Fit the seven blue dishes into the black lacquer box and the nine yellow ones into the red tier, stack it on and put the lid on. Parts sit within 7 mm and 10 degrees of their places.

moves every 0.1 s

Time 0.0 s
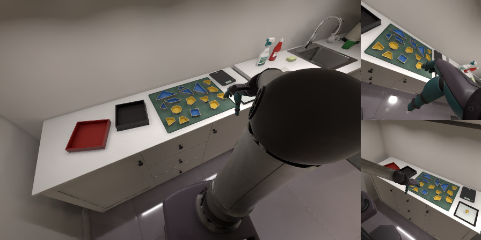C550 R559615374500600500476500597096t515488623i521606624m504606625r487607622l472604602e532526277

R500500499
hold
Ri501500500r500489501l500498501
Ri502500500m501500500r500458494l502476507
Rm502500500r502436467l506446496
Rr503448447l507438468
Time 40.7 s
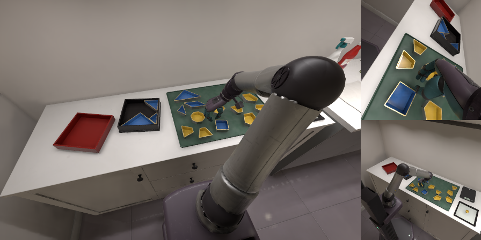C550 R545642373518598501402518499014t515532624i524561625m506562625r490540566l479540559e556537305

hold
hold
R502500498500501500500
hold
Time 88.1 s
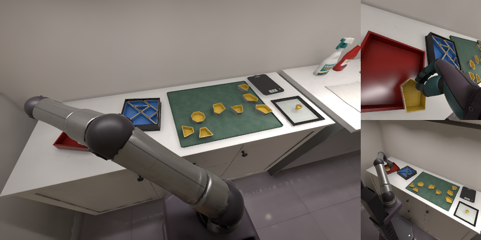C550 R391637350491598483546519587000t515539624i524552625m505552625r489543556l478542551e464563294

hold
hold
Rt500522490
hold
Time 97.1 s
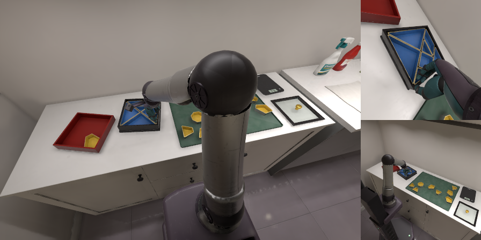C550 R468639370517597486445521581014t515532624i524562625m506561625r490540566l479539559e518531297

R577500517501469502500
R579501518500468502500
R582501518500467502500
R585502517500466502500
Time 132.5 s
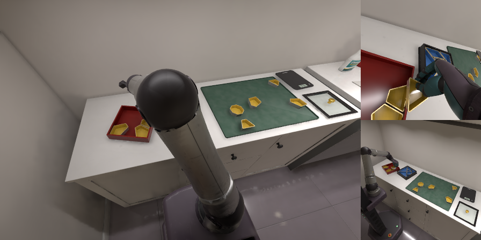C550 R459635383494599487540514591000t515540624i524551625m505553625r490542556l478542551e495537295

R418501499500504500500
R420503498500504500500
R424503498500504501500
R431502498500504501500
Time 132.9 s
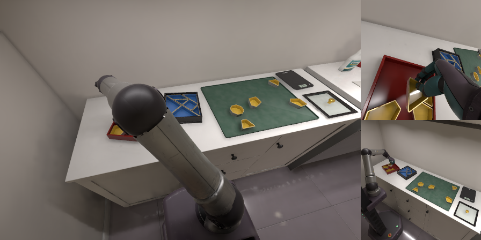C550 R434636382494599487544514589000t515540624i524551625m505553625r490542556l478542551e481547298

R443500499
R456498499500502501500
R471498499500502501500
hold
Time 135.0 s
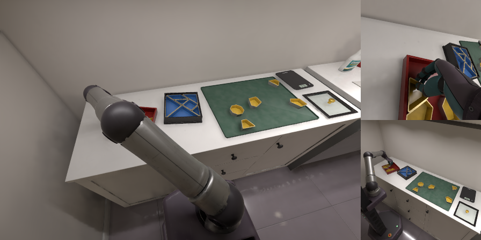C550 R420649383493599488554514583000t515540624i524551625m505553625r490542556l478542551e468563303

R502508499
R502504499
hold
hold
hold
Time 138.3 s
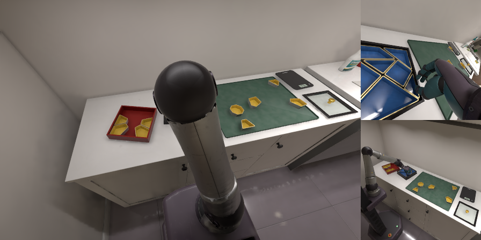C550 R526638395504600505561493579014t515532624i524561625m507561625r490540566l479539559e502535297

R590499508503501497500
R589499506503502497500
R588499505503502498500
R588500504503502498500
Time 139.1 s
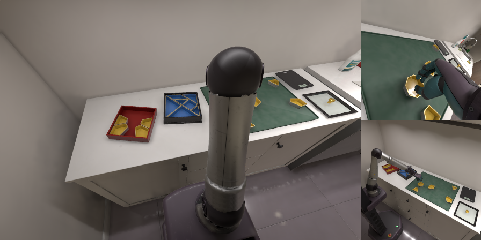C550 R581638400509599510563486577014t515532624i524561625m507561625r490540566l479539559e524536310

R589501507503502497500
R587501507504502497500
R586499506504502497500
R587499506504502497500
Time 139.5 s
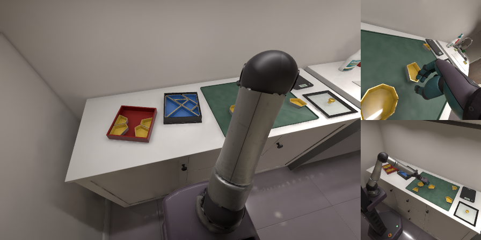C550 R608639403512598513564482575014t515532624i524561625m507561625r490540566l479539559e544539315

R588499505504502497500
R588500506505502497500
R588500506505501496500
R589499507506501495500
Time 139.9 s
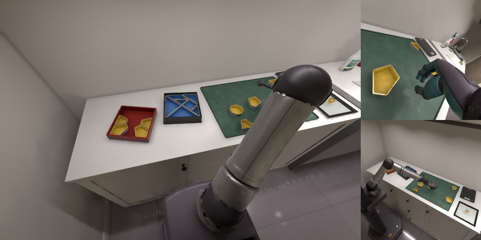C550 R636639406515597517564477573014t515532624i524561625m507561625r490540566l479539559e565547315

R589501508506502495500e566542492
R586506509506502495500e563548494
R579509509506502495500
R571509509505502496500
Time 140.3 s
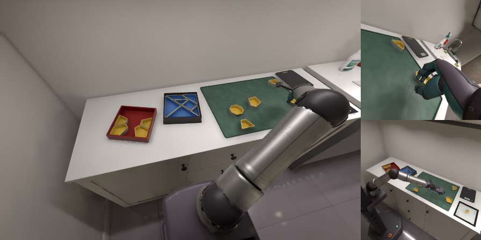C550 R663641410520595522564470570014t515532624i524561625m507561625r490540566l479539559e585561313

R559508507504501497500
R547506505503501497500
R532505502
hold
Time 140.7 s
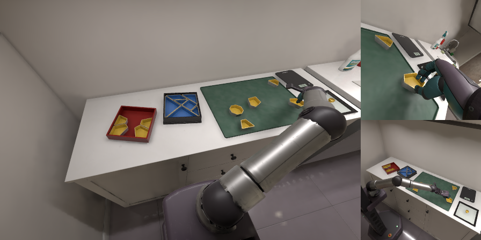C550 R677643412523594525564466569014t515532624i524561625m507561625r490540566l479539559e596575313

R507500500
R502499499
hold
hold
hold
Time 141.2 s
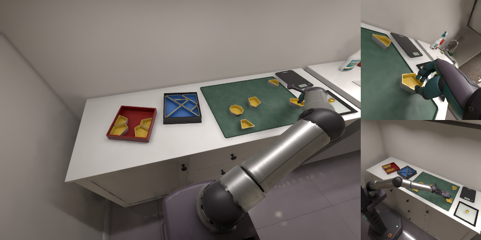C550 R679643412523594525564466569014t515532624i524561625m507561625r490540566l479539559e597577313

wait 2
R497499499
hold
R497498499
R498498498
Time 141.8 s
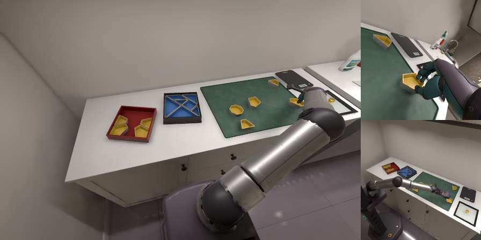C550 R678643412523594525564466569014t515532624i524561625m507561625r490540566l479539559e597577313

hold
hold
hold
R500506498
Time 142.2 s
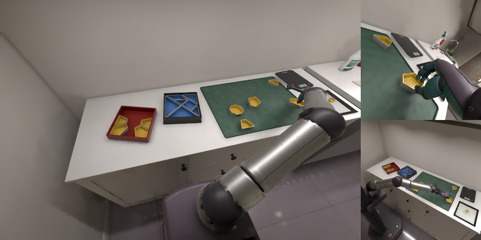C550 R678643412523594525564466569014t515532624i524561625m507561625r490540566l479539559e597577313

R501514498
R501520497
R501521497
R501519497
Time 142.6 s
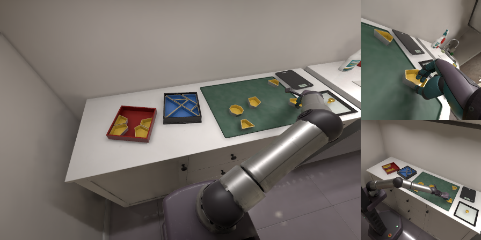C550 R679649411523594525564466569014t515532624i524561625m507561625r490540566l479539559e597579314

R501516498
R500511498
hold
hold
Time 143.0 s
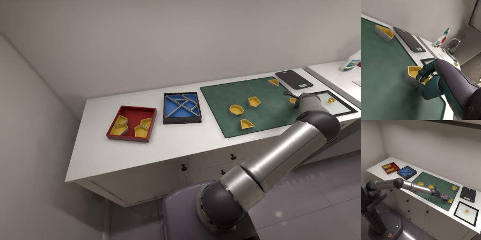C550 R679653411523594525564466569014t515532624i524561625m507561625r490540566l479539559e598581314

hold
Rt500505500i500496500m500495500
hold
Ri500496500m500495500
Rt500504500i500495500m500495500
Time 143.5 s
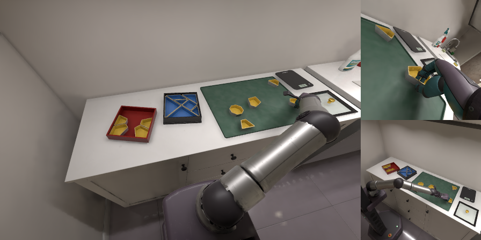C550 R679653411523594525564466569006t515537624i524558625m507557625r490540566l479539559e598581314

Rt500504500m500495500
Rt500504500i500495500m500495500
R499497499t500501500i500499500m500499499
R499489498t501509497i499496498m499495497r500501499l500500499
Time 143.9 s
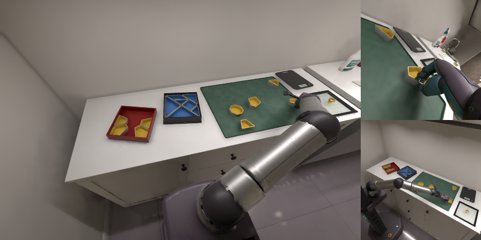C550 R679653411523594525564466569001t515538625i524554626m507553626r490540566l479539559e598581314

R498477498t502517493i498493497m499492495r500500497l500500497
R493462499501495500500t503523490i497490496m499489494l501500497
R483452499501490500500t503521491r500500497
R462454496501483500500i497489495m498488494r500500497l501501498
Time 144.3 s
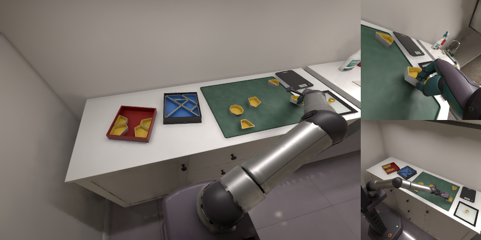C550 R677644411522594526561466571000t515541624i523554625m508553625r490540563l479539557e598577310

R441462493501479500500t502520491l500500498
R424477492500476500500r500500497l500500498
R416488493501475500500r500500497l500500498
R413495496501474500500
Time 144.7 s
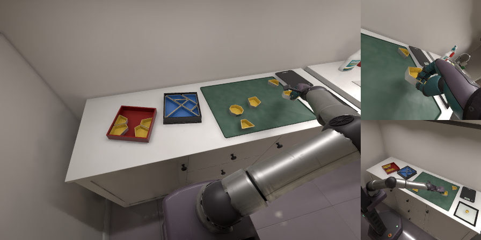C550 R657635409516594531543465583000t515540624i523554625m505553625r490540560l479539554e599567296

R413496498501474500500r500501498l500501498
R412497498501473500500e512506465
R412499497501473500500e513512469
R412501496501473500500r499501498l500501499e514515473
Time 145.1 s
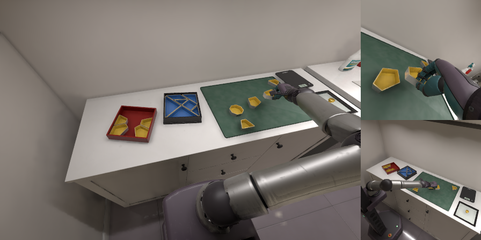C550 R630635409507593535518464592000t515541624i523554625m505553625r491541558l479540552e602566285

R412500495501474500500e513517479
R411500495501474501500e512517485
R410500495501474501500r500502499l500501499e511518491
R412500494501474501500e511519496
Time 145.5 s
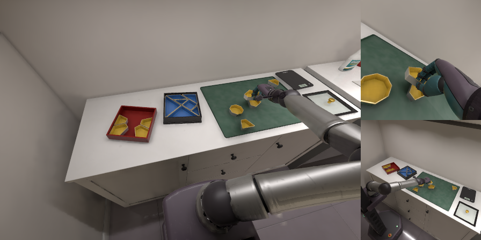C550 R602635407497593536492464593000t515541624i523554625m505553625r490542556l478541551e605570279

R413500493501474501500e511521500
R413502492500474501500e510521506
R412503493500474501500
R412502494501474501500
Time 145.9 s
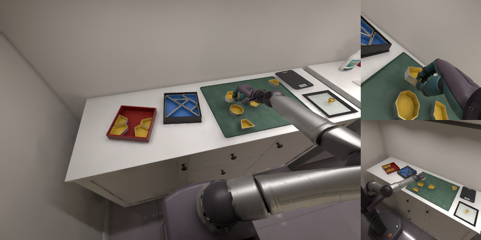C550 R574635405487593534466463587000t515541624i523554625m505553625r490543556l478542551e608576281

R412501494501474501500t501520491
R413500492501474501500
R413499491501475501500
R413499491500475501500
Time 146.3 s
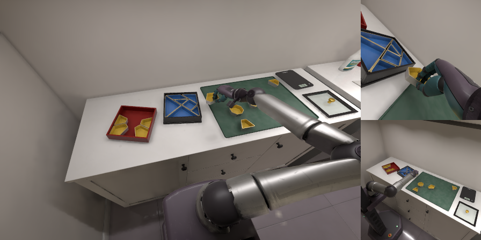C550 R546636403477593530444462574000t514540624i523554625m505553625r490543556l478542551e609581289

R413499492500475501500
R413500494500474501500e490520551
R414501495501474501500e486523555
R415501495501474501500e481523558
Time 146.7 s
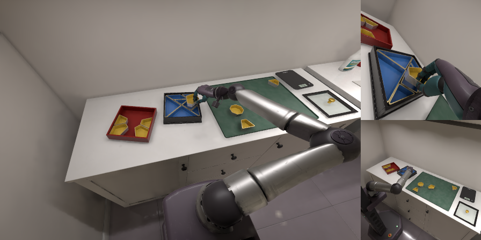C550 R519636401469593522426462555000t514540624i523554625m505553625r490543556l478542551e606586304

R414500494501475501500e475521559
R413499493501475501500e469521560
R413499492500475501500
R414500492500475501500
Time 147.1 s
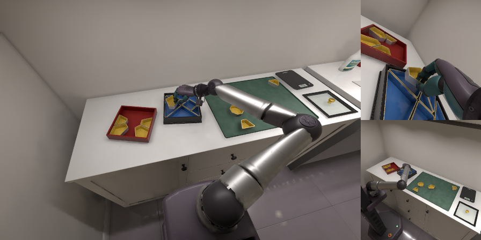C550 R491636399464592513414461532000t514540623i523554625m505553625r490543556l478542551e597593323

R415500493500475501500
R414500495500475501500
R413499497501475501500
R412499497501475501500e422522553
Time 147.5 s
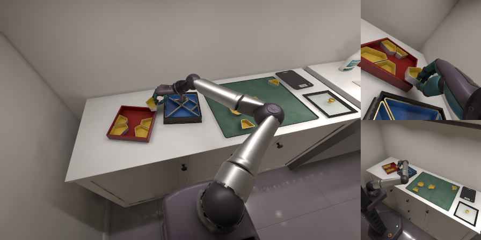C550 R464637397461592502408461507000t514541623i523554625m505553625r490543556l478542551e579598342

R414499497500475501500e417523546
R421499496500477501500
R430500496500480501500
R444500496500485501500
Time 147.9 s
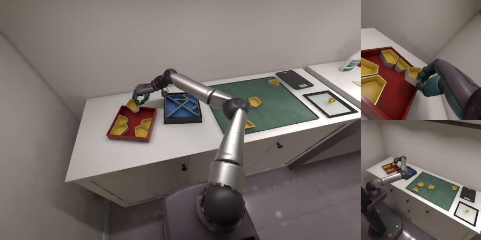C550 R438636395461592492410460484000t514541623i523554625m505553625r490543556l478542551e553604354

R459500497500489501500
R475500498
R488499499501497501500
Rt501520492i499490496
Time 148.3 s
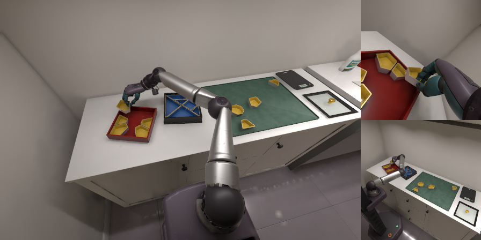C550 R428637394461591488412460475000t514541623i523554625m505553625r490543556l478542551e541606357

R500499499
R501499499500500500500
hold
hold
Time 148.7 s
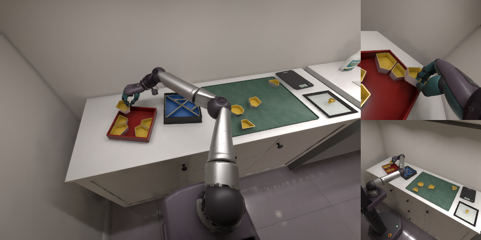C550 R427637395461591488412460475000t514540624i524553625m505553625r490543556l478542551e541606357

R502507499504500500500
R503515499507500499500
R503521499507500499500
R503523499
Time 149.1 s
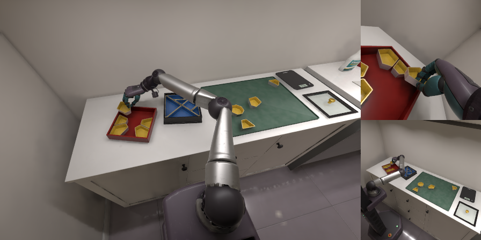C550 R428641395462592493412462472000t514540624i524553625m505553625r490543556l478542551e542607357

R502522498
R501520497
R501516498
R502513499
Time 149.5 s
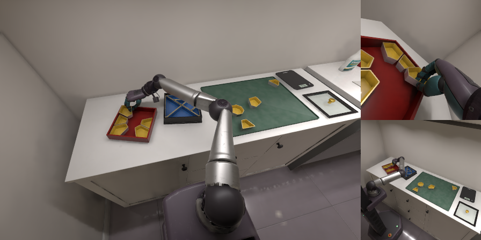C550 R428648394462592494412462472000t514540624i524553625m505553626r490543556l478542551e543610357

R502509500
Re500507500
Rm500487493
hold
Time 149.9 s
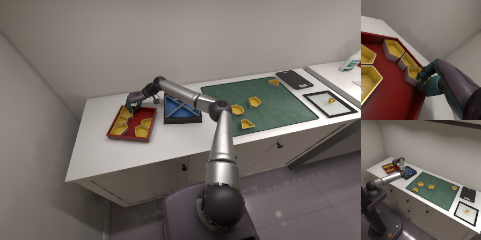C550 R428650395462592494412462472000t514540624i524553625m506553626r490543556l478542551e543611357

hold
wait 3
R502499499
R503499499
hold
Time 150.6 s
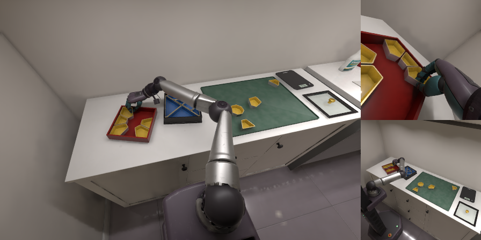C550 R429650395462592494412462472000t514540624i524553625m508553626r490543556l478542551e543612357

hold
hold
hold
R499498498500502500500
R496498498500503500500
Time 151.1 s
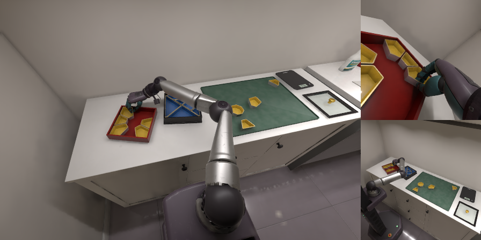C550 R429650394462592495411462473000t514540624i524553625m508553626r490543556l478542551e544612357

R496498498500503500500
R498499498
hold
hold
hold
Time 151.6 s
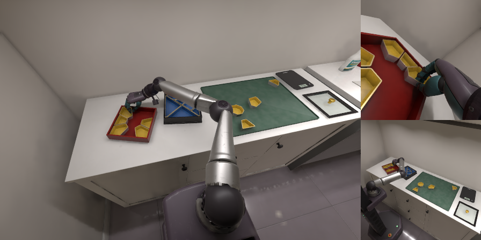C550 R428650394462592495411462475000t514540624i524553625m508553626r490543556l478542551e544611357

Rt501511496i499496498m498494496
Rt500499500i500499500m500499500
Rt500498500i500502500m500502500
Rt500496500i500504500m501504500
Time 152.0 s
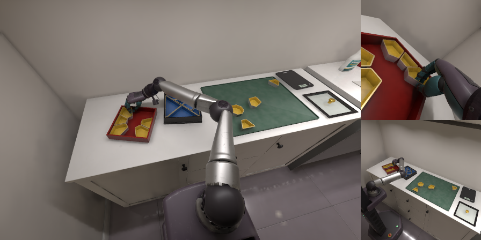C550 R428650394462592495411462475002t514538624i524554625m508554626r490543556l478542551e544611357

Rt500494500i500507500m500509499r500499502l500499501
Rt500493500i500507500r500497503l501497503
Rt501496500i500504500m499504500r500498506l500498504
Rr500499504l501498506
